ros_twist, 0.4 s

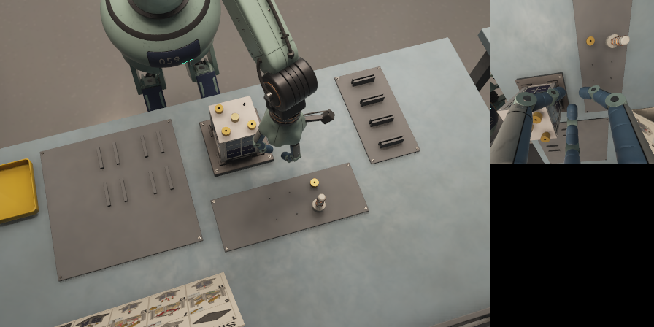R 487 150 136, -1 -1 -100, 77 -63 0, 25, tips 0 -21 146, 18 11 147, -18 10 146. Base. Camera 934 -64 1136, -39 12 -91, 29 96 0

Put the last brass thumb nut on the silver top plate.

twist: {linear: {x: 0.098, y: 0.131, z: -0.149}, angular: {x: -0.01, y: 0.00, z: 1.24}}
gripper: {position: 0.025}
thumb: {thumb_x: 0.000, thumb_y: 0.000, thumb_z: 0.000}
index: {index_x: 0.000, index_y: 0.000, index_z: 0.000}
middle: {middle_x: 0.000, middle_y: 0.000, middle_z: 0.000}
cmd_vel: {linear: {x: 0.000, y: 0.000}, angular: {z: 0.000}}
